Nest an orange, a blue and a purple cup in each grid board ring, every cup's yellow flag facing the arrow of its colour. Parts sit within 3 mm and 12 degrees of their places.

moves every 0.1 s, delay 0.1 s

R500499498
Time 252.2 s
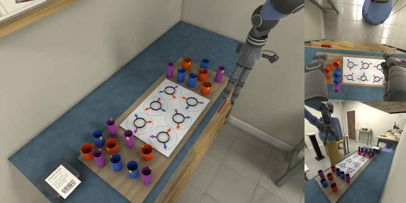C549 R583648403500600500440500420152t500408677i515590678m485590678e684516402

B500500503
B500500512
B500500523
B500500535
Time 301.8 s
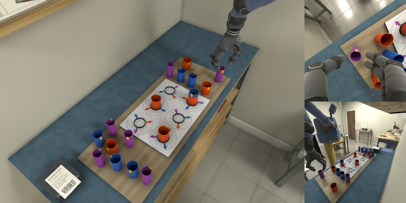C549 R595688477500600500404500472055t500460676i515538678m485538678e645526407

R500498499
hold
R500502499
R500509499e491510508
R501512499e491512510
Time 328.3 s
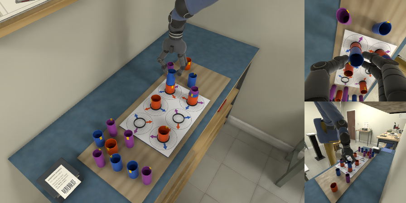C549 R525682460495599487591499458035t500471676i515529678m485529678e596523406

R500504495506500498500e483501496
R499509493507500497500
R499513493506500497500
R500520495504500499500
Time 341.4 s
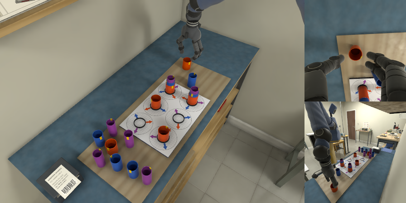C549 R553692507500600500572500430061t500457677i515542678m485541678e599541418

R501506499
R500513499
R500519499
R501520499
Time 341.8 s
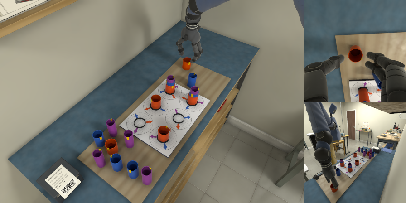C549 R553696507500600500572500430061t500457677i515542678m485541678e598543419

R502517499
R501509499
R501502499
R501499498
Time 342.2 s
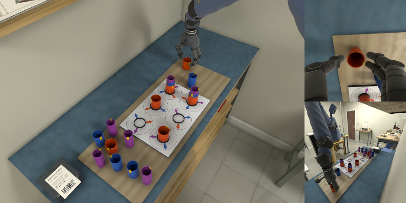C549 R553703507500600500572500430061t500457677i515542678m485541678e598548422

hold
hold
Rt500504500i500496500m500496500
Rt500512500i500488500m500488500
Rt500512500i500488500
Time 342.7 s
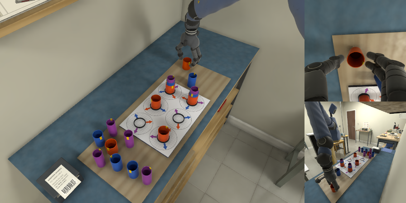C549 R553703507500600500572500430060t500458677i515541678m485541678e598548422

Rt500503500i500498500m500499500
Rt500503499i500498499m500499499
Rt500506498i500496499m500497499
R501497499500499500500t500509498i500493499m500494499
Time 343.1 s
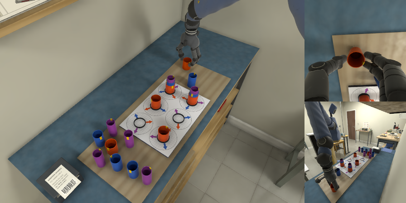C549 R553703507500600500572500430045t500466677i515534678m485533678e598548422

R501490499500496500500t500507498i500493499
R500481498500494500500t500508498i500492498m500494499
R499469495500491500500
R496461491500489500500m500494499
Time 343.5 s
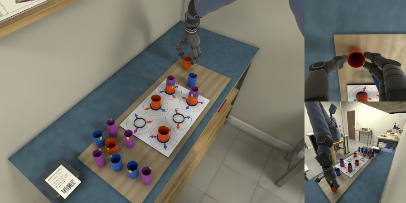C549 R552700507500600500575500434042t500468676i515533678m485531677e597545420

R490458483500488500500
R485458475500488500500
R480464466500488500500
R477472461499489500500
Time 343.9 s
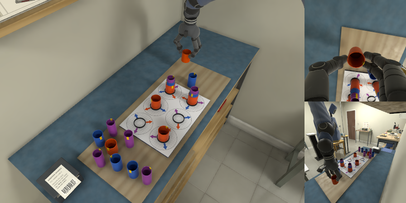C549 R548683500500600501586500448041t500468676i515533678m485531678e595531412

R474479457499489500500
R473485456499488500500e483485482
R472491454499488500500
R472494453499489500500
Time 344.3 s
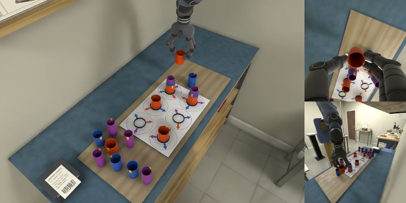C549 R536673482500600501593500464041t500468676i515533678m485531678e590519401

R472496453499489500500
R472498453499488500500
R472499454499488500500
R472499453498488500500e489500496
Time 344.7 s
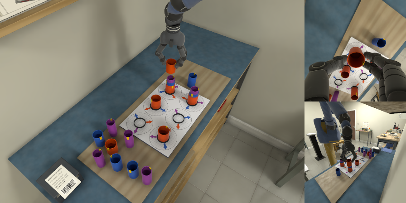C549 R522672463501600501598500481041t500468676i515533678m485531678e583513394

R472499453498488500500e501508508
R473499454498489500500e501511511
R473499454497489500500e495512510
R471498454497488499500e490511508
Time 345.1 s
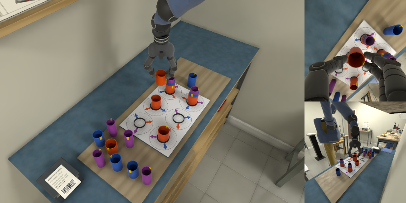C549 R509673443501600499600499499041t500468676i515533678m485531678e582513393

R471500453498488499500e484511504
R472502453498489500500e484515506
R473505454497489500500e481516506
R475511457497488500500e473515501
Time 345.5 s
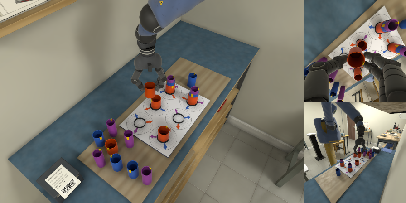C549 R495673423503600496599498517041t500468676i515533678m485531678e577516394

R478523462497488500500
R482533469497489500500
R490536483497489500500
R498534494497489501500
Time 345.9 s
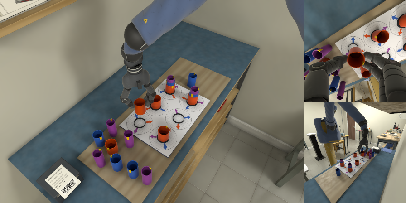C549 R484683407505600493594498534041t500468676i515533678m485531678e564522394

R502525499498490501500
R502516500498492501500
R501507499
R502501499500499501500
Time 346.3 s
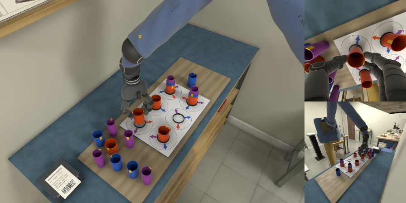C549 R483696406506599490588500548041t500468676i515533678m485531678e558529395

hold
hold
hold
hold
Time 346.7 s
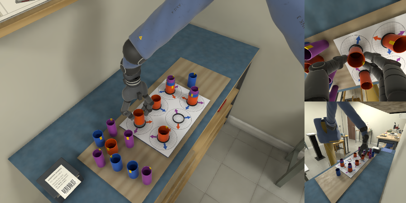C549 R483696406505599490587500549041t500468676i515533678m485531678e558530396

R501502499499499499500
R501506499498499498500
R500505499498499498500
R500503500
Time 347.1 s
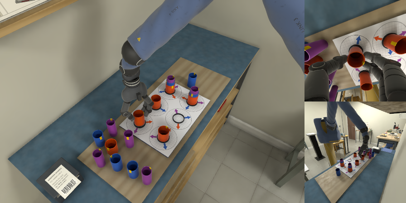C549 R483698406507599488587500550041t500468676i515533678m485531678e556531396

R500500501
R500499501501500501500
R501499499503500502500
R503500497505500503500
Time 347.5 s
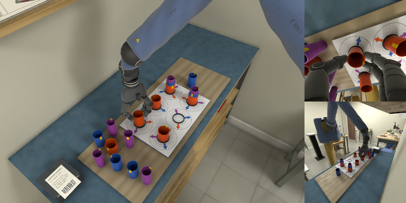C549 R482699406507599489586499550041t500468676i515533678m485531678e555533396

R504500495506500504500
R504501494506500504500
R503500495504500502500
R502499498
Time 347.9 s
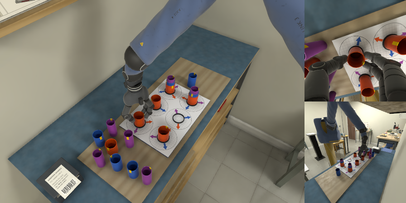C549 R483700405502600497586499550041t500468676i515533678m485531678e556530395

hold
hold
hold
hold
R502499499
